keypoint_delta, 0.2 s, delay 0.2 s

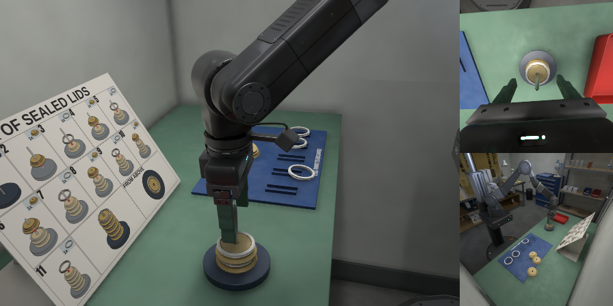R -4 361 504, 4 100 2, -24 3 -97, 84. Base. Camera 1226, -2 44 90, 100 4 0

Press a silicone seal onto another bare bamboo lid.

R507442534501499501499499502 B500500500
